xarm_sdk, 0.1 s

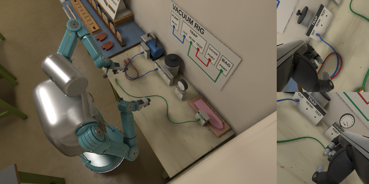R 431 -127 93, 12 1 -99, 99 2 12, 14, tips 17 26 106, 17 68 108, 6 43 74. L 427 192 122, 5 20 -98, -96 28 0, 14, tips 17 -26 106, 17 -68 108, 7 -43 74. Base. Camera 197 -573 1179, 21 45 -87, 86 -51 -6
right.set_servo_cartesian([431.5, -127.3, 93.3, 173.0, -0.1, 91.2])
right.set_gripper_position(126)
right.move_thumb(16.8, 26.4, 106.0)
right.move_index(17.1, 67.9, 107.6)
right.move_middle(6.5, 43.4, 74.0)
left.set_servo_cartesian([426.6, 192.3, 121.7, 179.7, 11.9, -106.1])
left.set_gripper_position(126)
left.move_thumb(17.0, -26.2, 106.0)
left.move_index(17.1, -67.6, 107.8)
left.move_middle(6.5, -43.3, 73.9)
base.move(0.0, 0.0, 0.0)

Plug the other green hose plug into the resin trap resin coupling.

right.set_servo_cartesian([431.6, -127.2, 93.3, 173.0, -0.1, 91.2])
right.set_gripper_position(123)
right.move_thumb(16.8, 26.0, 106.2)
right.move_index(17.7, 68.4, 107.6)
right.move_middle(6.5, 43.3, 73.4)
left.set_servo_cartesian([422.0, 198.2, 97.7, 179.7, 11.9, -107.6])
left.set_gripper_position(128)
left.move_index(17.4, -68.2, 107.7)
left.move_middle(6.5, -43.2, 73.3)
base.move(0.1, -0.1, 0.0)
